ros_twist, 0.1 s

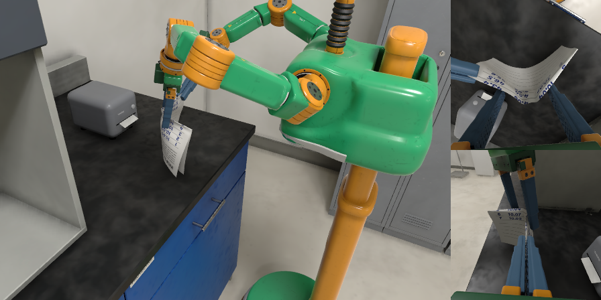R 415 79 175, 3 90 -43, 100 -4 -1, 2. L 410 167 163, 26 -7 -96, -52 83 -21, 70. Camera -62 835 610, 34 -75 -57, -90 -44 4

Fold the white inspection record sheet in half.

right_twist: {linear: {x: -0.018, y: 0.003, z: -0.004}, angular: {x: -0.01, y: 0.01, z: -0.27}}
right_gripper: {position: 0.003}
left_twist: {linear: {x: -0.009, y: -0.019, z: -0.003}, angular: {x: -0.05, y: 0.30, z: 0.61}}
left_gripper: {position: 0.063}
